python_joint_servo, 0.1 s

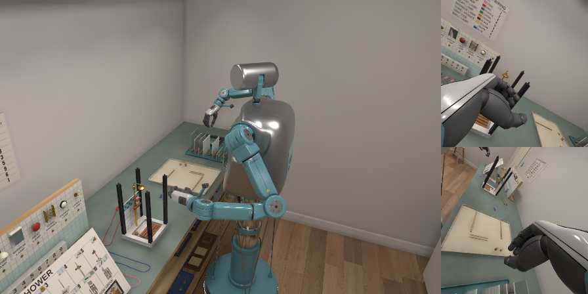R joints 100 86 -111 93 129 -52 -68, 412 -428 279, 5 6 -100, 54 84 8, 13, tips 15 33 125, 21 61 125, 4 61 125. L joints -41 12 43 126 108 -57 5, 268 315 281, 36 -89 -26, -93 -38 0, 31, tips 15 -23 125, 21 -70 125, 4 -70 125. Torso joints 422. Base. Camera -253 1414 1125, 27 -85 -46, -94 -33 6
right.servo_j([1.739, 1.503, -1.946, 1.627, 2.248, -0.913, -1.191])
right.gripper.move(0.013)
right.move_thumb(0.015, 0.033, 0.125)
right.move_index(0.021, 0.061, 0.125)
right.move_middle(0.004, 0.061, 0.125)
left.servo_j([-0.716, 0.209, 0.745, 2.199, 1.886, -0.989, 0.082])
left.gripper.move(0.031)
left.move_thumb(0.015, -0.023, 0.125)
left.move_index(0.021, -0.070, 0.125)
left.move_middle(0.004, -0.070, 0.125)
torso.move(0.422)
base.move(0.000, 0.000, 0.000)

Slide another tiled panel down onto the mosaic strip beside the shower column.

right.servo_j([1.716, 1.555, -1.953, 1.666, 2.187, -0.801, -1.067])
right.gripper.move(0.014)
right.move_thumb(0.015, 0.032, 0.125)
left.move_thumb(0.016, -0.023, 0.125)
left.move_middle(0.004, -0.069, 0.125)
